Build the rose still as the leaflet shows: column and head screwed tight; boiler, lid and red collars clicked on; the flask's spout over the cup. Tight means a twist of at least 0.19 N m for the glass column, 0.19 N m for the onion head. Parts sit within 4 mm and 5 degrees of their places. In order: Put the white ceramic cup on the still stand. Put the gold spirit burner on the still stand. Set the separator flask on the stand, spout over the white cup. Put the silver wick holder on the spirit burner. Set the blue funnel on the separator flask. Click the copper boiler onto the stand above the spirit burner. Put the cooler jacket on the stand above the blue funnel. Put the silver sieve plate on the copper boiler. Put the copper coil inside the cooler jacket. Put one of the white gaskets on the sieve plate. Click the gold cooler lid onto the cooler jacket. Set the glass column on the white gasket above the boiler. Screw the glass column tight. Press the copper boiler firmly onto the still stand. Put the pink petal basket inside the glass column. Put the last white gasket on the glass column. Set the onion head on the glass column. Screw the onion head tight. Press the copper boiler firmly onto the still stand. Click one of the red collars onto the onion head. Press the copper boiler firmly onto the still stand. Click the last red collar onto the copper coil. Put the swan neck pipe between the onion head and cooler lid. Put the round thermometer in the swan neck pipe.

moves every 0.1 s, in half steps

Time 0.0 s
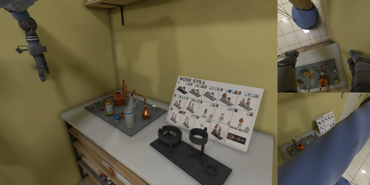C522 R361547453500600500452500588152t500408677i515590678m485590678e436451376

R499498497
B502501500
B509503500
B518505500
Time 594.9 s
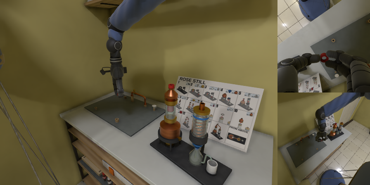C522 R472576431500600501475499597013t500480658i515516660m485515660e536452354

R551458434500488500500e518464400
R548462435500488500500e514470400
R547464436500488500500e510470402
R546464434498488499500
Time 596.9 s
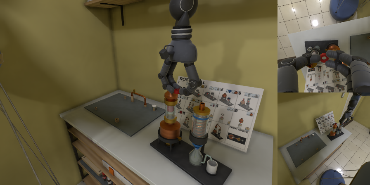C522 R535549365499600502445498583013t500480658i515516660m485515660e524436261

R566506479e495496491
R562510493e503498504
R555516501
R545516509
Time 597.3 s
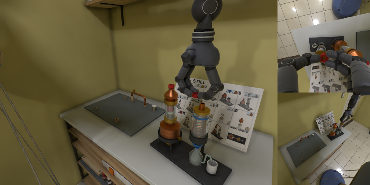C522 R549552363499600502445498583013t500480658i515516660m485515660e524436262

R533514510
R521510508
R511506505
R503502504
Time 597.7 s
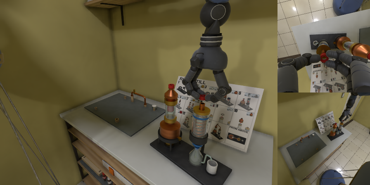C522 R555555365500600502445499584013t500480658i515516660m485515660e526436265

Rm500497498
hold
hold
hold
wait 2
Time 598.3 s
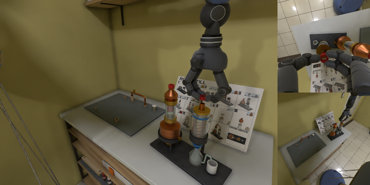C522 R556555365500600502445499583013t500480658i515516660m485515660e526436266

R499502502502500501500
R499508502
R499510502502500501500
R497508501
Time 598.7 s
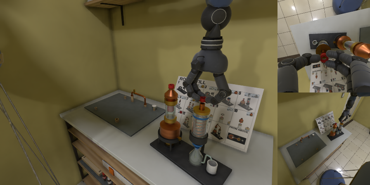C522 R556557365499600503445497583013t500480658i515516660m485515660e526437266

R496508498
R496504498
R497500501
hold
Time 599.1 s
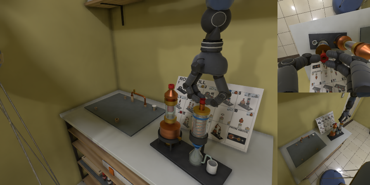C522 R556559365499600503445497583013t500480658i515516660m485515660e526437266

hold
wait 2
R495498497
hold
R495500497
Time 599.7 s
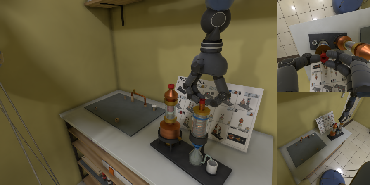C522 R556559365499600503445497583013t500480658i515516660m485515660e526437266

R496500500
R497500501
R497500501
R496500498
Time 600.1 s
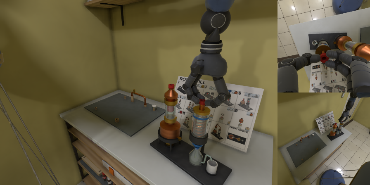C522 R556560365499600503445497583013t500480658i515515660m485514660e526438266

R496500498
hold
R497496501
hold
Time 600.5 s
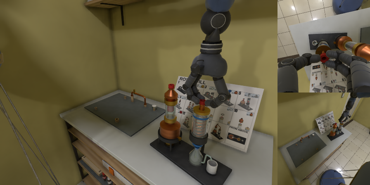C522 R556560365499600503445497583013t500480658i515515660m485514660e526438266

hold
hold
hold
hold
hold
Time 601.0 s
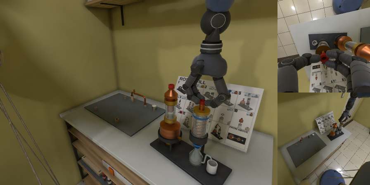C522 R556560365499600503445497583013t500480658i515515660m485514660e526438266

R496496498
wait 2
R496496500
R496498500
hold
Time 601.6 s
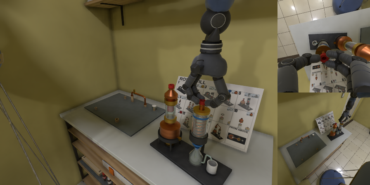C522 R555560365499600503445497583013t500480658i515515660m485514660e526438266

R497500501
hold
R498500499
R496500498
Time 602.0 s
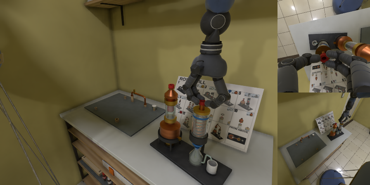C522 R556560365499600503445497583013t500480658i515515660m485514660e526438266

R496500498
R497500501
R497500501
R496500500
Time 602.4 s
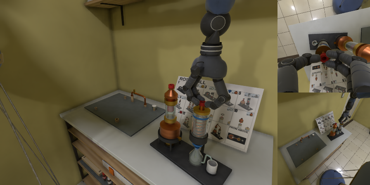C522 R556561365499600503445497583013t500480658i515515660m485514660e526438266

R496500498
R496500498
R496500498
R496502500
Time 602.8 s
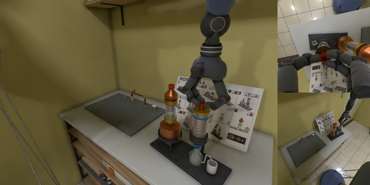C522 R556562365499600503445497583013t500480658i515515659m485514659e526438266

hold
R496502500
R498496499
hold
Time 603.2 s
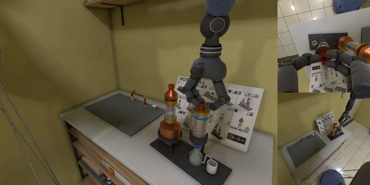C522 R556562365499600503445497583012t500480658i515515659m485514659e526438266

R496496500
hold
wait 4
R497494501
hold
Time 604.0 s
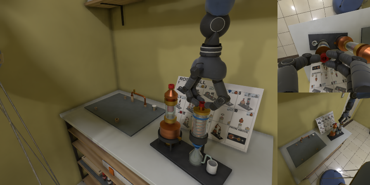C522 R556562365499600503445497583013t500480658i515515659m485515660e526438266

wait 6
R496498498t500502500i500499500m500498499
Rt500501500m500499500
Rt500499500i500501500m500501500
Rt500498500i500502500m500502500
Rt500496500i500504500m500504500
Rt500495500i500505500m500505500
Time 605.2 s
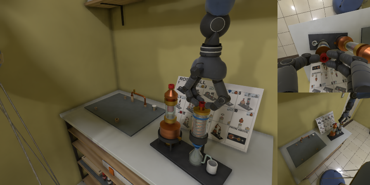C522 R556562365499600503445497583017t500478658i515517660m485517660e526438266

Rt500492500i500511500m500512500
R497496501t500495500i500509500m500509500
Ri500506500
hold
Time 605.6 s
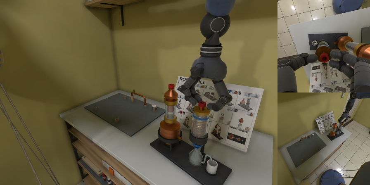C522 R556562365499600503445497583033t500471658i515527660m485527660e526438266

Rm500501500
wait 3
R496492500
R496486500
R496478500
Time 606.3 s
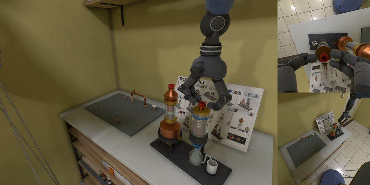C522 R555561365499600503445497583034t500471658i515527660m485527660e526438266

R496470500500504500500
R492458503498508499500
R486448506498512499500
R478446514498518499500
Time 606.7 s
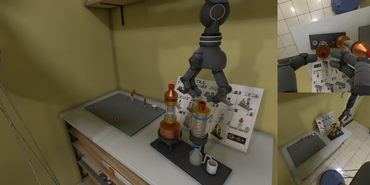C522 R554553365500600503450498586034t500471658i515527660m485527660e525437265

R468448520497522501500
R457454532497526501500
R449462544497528501500
R442472554497528501500e521490544
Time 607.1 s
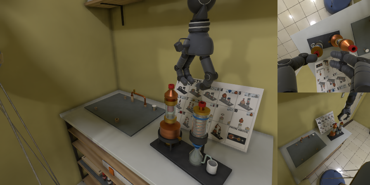C522 R546544371501600501467499594034t500471658i515527660m485527660e527435268

R437480560497528501500e523480554
R432486565500528500500e523466563
R432488565500528500500e522466564
R437492565499528502500e523474567
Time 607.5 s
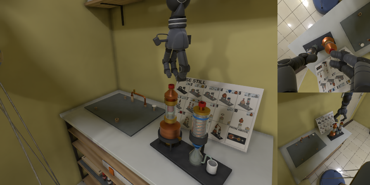C522 R533541385501600500487500599034t500471658i515527660m485527660e533428282

R443502566499526502500e521480571
R449508571502524501500e519474579
R454520571502524501500e517488582
R460528572502522501500
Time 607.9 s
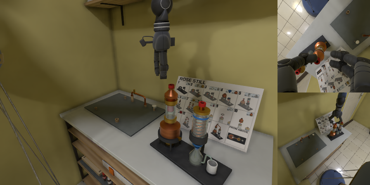C522 R522543400501600500506500600034t500471658i515527660m485527660e537424300

R465538572500522500500
R467542571500520500500
R469542572502520501500e507520580
R469544572503520499500e505522580
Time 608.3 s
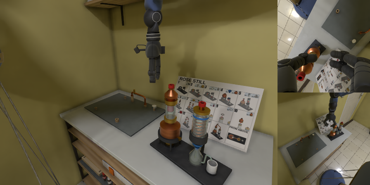C522 R516553415500600499522501598034t500471658i515527660m485527660e540427320

R470542574503520499500e502526581
R470542574503520499500
R470542574503520499500
R471540573502520501500
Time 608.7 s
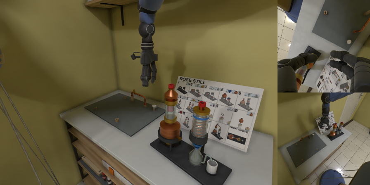C522 R510563431501600500536500593034t500471658i515527660m485527660e540433338

R471540573502520501500e491532581
R471540573501518498500
R473538573503518499500e487546567
R475538573503516499500e485552562
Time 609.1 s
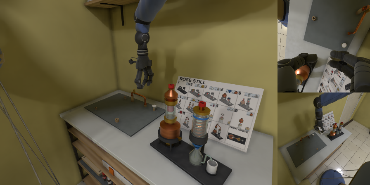C522 R505572448500600499550500587034t500471658i515527660m485527660e537440356

R478536572504514500500
R481534575504512500500
R483534579504512500500
R484534581504510500500
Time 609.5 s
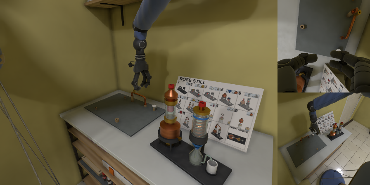C522 R501580464499600501558500582034t500471658i515527660m485527660e533449370

R486534582504510500500e471532568
R484532581504510500500e469528567
R483530583504510500500e467530566
R482532576504510500500e467536562
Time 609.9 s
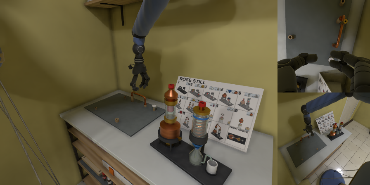C522 R498588482498600503564499577034t500471658i515527660m485527660e526455386

R485530575504510500500e465534556
R486530569504508500500e464532554
R484532559503506499500
R487534549503504499500
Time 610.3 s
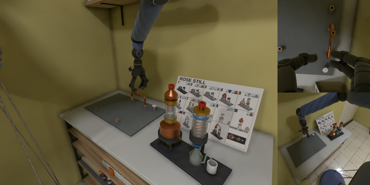C522 R495596497498600504569498573034t500471658i515527660m485527660e518461398

R489532546
R492528534
R492522525
R496516516
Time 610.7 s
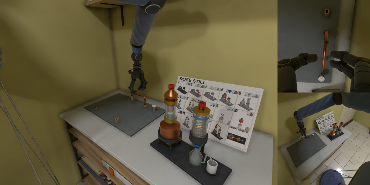C522 R494602505498600505569498572034t500471658i515527660m485527660e513467405

R494512513
hold
hold
hold
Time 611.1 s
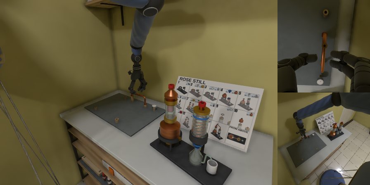C522 R494604506498600505569497572034t500471658i515527660m485527660e511468406

hold
hold
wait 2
R496508503501502498500t500502500i500499500m500499500
R494518504t500503499i500498499m500498499
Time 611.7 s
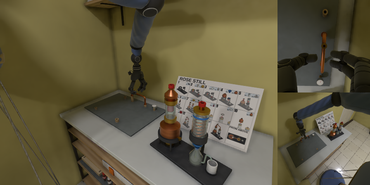C522 R493606507499600506570497572033t500472658i515527660m485527660e511469406

R494522504t500501500i500499500m500499500
R496518503t500502500i500498500m500498500e489512508
R496514500t500502501i500497501m500497501e492508507
R496510498t500501500i500499500m500499500e493508505
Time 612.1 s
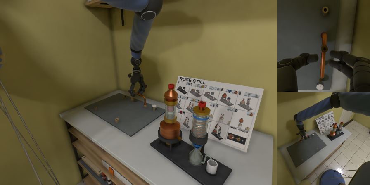C522 R493610507499600506570497572028t500474659i515525660m485525660e509471408

R496504498t500502499i500498499m500498499
Rt500499500i500499500m500499500
R497500501t500501499i500498499m500498499
Rt500501501i500499501m500499501
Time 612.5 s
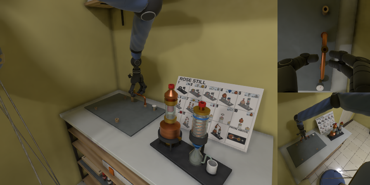C522 R493611507499600506570497572026t500475658i515523659m485523660e509471408

Rt500501500i500499500m500499500
Rt500501501
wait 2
Rt500501500
R496496498t500502499i500498500m500498500
Rt500501499i500499500m500499500
R498496499t500502499i500498500m500498500
Rt500501500
hold
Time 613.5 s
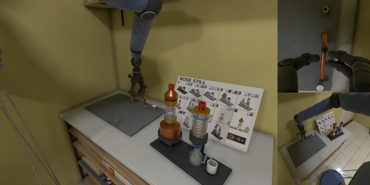C522 R493611507499600506570497572020t500478658i515521660m485521660e509471408

Rt500502500i500497500m500497500
Rt500504500i500496500m500495500
Ri500496500
Rt500504500i500496500m500495500
Ri500496500m500495500
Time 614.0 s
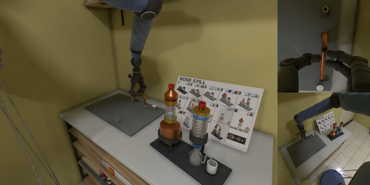C522 R493611507499600506570497572012t500482658i515517660m485516660e509471408

Rt500503500i500496500m500495500
Rt500498500i500495500m500501500
Rt500500499i500500499m500499499
Rt500502498i500499499m500498498
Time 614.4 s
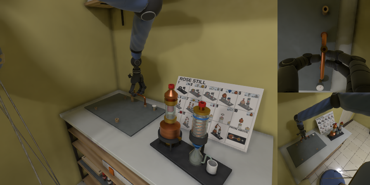C522 R493611507499600506570497572010t500481658i515514660m485514660e509471408

Rt500505497i500499498m500496498
Rt500505498
Ri500497499
hold
Rm500496499
hold
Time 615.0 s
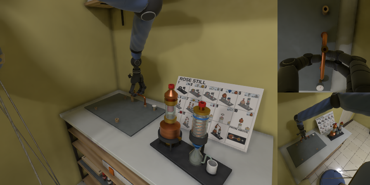C522 R493611507499600506570497572008t500483658i515514660m485514660e509472408

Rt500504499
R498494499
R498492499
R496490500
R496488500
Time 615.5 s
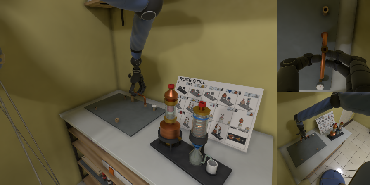C522 R493610507499600506570497572008t500483658i515514660m485514660e509471408

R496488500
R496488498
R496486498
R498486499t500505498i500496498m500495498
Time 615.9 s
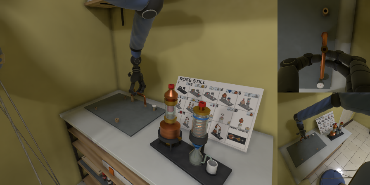C522 R493608507499600506570496572007t500484658i515514660m485513660e510470407

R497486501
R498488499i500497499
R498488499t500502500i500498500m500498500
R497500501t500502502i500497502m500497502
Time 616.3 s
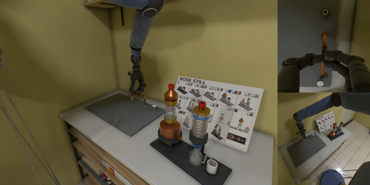C522 R493606507499600506570496572000t500488657i515510658m485509659e511469407

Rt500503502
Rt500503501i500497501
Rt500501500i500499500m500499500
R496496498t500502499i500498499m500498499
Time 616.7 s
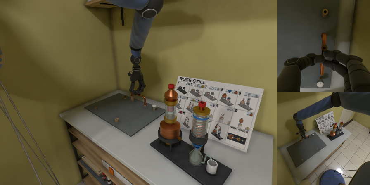C522 R493607507499600506570497572000t500491658i515507660m485506660e510469407

hold
Rt500497500i500504500m500504500
R497500501t500488501i500512501m500513501
R497506501t500484502i500516500m500516500
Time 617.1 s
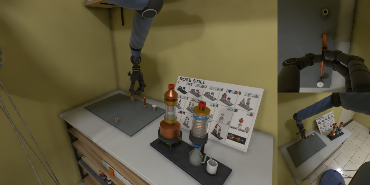C522 R493607507499600506570497572006t500485658i515513660m485513660e510470407

R496514498t500487501i500513500m500514500
R496516498t500493500i500508500
R496514498
R496510498
